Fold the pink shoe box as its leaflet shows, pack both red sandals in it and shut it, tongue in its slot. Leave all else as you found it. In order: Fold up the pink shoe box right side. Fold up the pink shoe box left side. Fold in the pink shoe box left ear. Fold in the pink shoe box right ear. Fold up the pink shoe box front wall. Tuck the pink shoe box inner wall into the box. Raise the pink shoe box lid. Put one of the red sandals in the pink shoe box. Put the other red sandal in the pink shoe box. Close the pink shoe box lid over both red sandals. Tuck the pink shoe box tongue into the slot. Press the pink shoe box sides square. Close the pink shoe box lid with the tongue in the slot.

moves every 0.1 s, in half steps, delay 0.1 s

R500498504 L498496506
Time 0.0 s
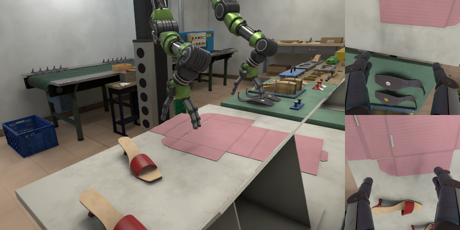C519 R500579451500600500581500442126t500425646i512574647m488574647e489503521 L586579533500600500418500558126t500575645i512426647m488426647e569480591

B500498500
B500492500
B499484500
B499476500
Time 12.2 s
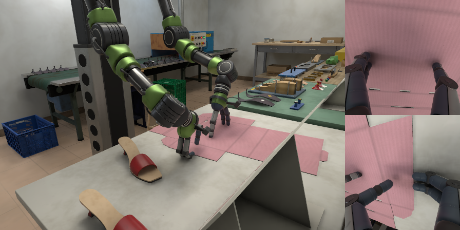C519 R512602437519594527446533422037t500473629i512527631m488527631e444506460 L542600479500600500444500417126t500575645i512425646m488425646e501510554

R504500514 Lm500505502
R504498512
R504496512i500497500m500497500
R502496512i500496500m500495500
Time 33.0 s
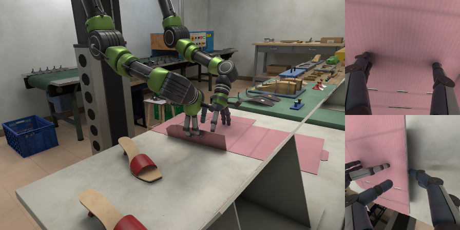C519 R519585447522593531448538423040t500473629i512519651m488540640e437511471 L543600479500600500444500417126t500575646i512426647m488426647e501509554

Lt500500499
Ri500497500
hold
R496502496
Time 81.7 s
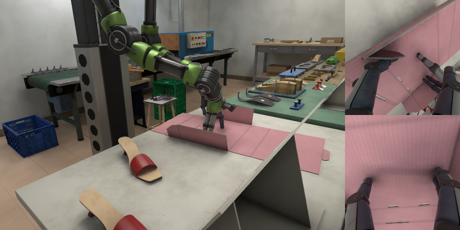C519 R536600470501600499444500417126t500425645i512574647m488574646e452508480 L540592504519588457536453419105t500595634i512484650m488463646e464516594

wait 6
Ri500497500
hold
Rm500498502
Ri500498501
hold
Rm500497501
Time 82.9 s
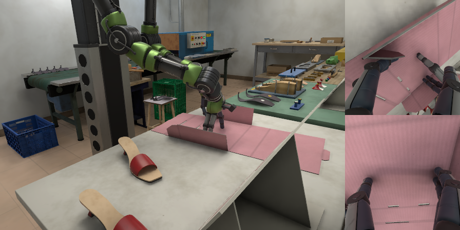C519 R536600470500600499444500417126t500425646i512574646m488574647e452508480 L540592504519588457536453419105t500595634i512484650m488463646e464516594

hold
hold
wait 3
L488498496508510502500
Ri500498502 L476496494514520504500
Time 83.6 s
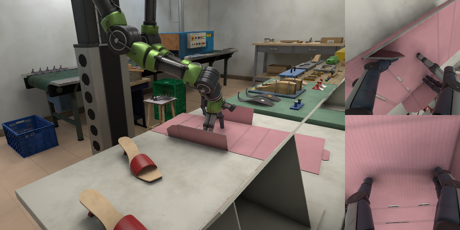C519 R537600470500600499444500417126t500425646i512574646m488574647e452508480 L540592504519588457536453419105t500595634i512484650m488463646e464516594

L464498500514530504500
L456500510508536504500
Ri500498501 L456502520502540502500
L458500526500542500500
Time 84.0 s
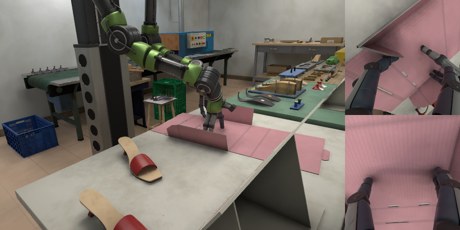C519 R537600470500600499444500417126t500425646i512574647m488574647e452508480 L535592504511591461524459412105t500595634i512484650m488463646e464516594

Rm500497500 L464500532498542500500
Ri500498500 L468502536500542500500
L476502536500542502500
Rm500497501 L480500534500540502500
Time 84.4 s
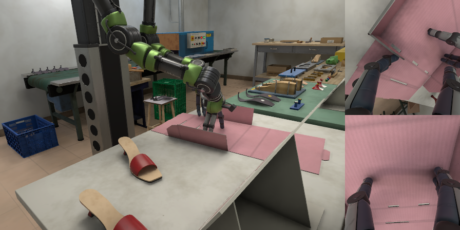C519 R536600470501600499444500417126t500425646i512574647m488574646e452508480 L527592510500591459499459409105t500595634i512484650m488463646e461516593

L490498524500528502500
hold
Rm500497502 L498500504
Rt500502500
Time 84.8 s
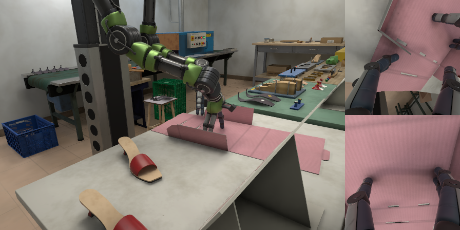C519 R536600470501600499444500417126t500425646i512574646m488574646e452508480 L526592514493591460486459410105t500595634i512484650m488463646e462516591

hold
hold
R492476502 L494466498506504498500
R490442502 L492434494512508496500
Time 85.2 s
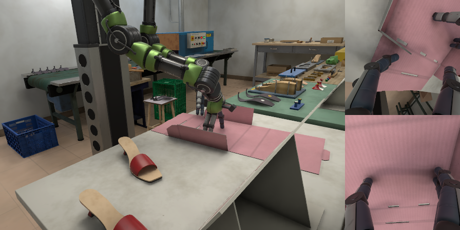C519 R536599470500600499444499417126t500425645i512573647m488573647e451508480 L525591514493592460485460410105t500595634i512484650m488463646e462516591

R490414500t500501501i500499501m500498501 L494412486518516494500
R490402496502500498500t500499501i500501500m500501500 L502414476522520494500
R482406490504500498500t500498500m500502499 L516428458526526494500
R480412484504500498500m500502499 L528442446526526494500
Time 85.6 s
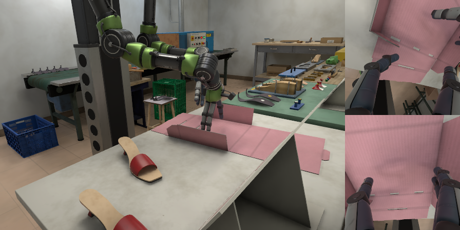C519 R535586470501600500444500417126t500425646i512573647m488572648e446511482 L525579511493595470476470408105t500595634i512484650m488463646e462516593

R484440486 L526464454520520494500
R490468492502500500500
hold
hold
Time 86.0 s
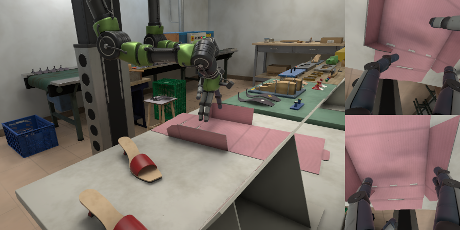C519 R533577467502600502444502417126t500425646i512573647m488574647e441512482 L529573505493598482465481408105t500595634i512484650m488463646e472517587

L498498502
hold
Rt500484491i500497500m500496500
Rt500482490i500483504m500485504
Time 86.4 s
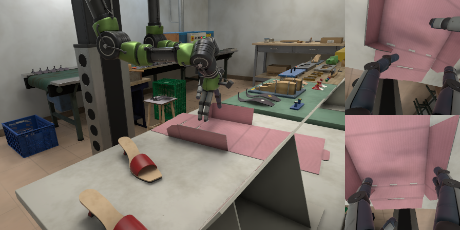C519 R533577468502600502444502417126t500422644i512573647m488573647e441512482 L529573505493598482465480408105t500595634i512484650m488463646e472517586

Ri500474506m500484504
Ri500474505m500485503
Ri500474502m500489501
Ri500479500m500492500
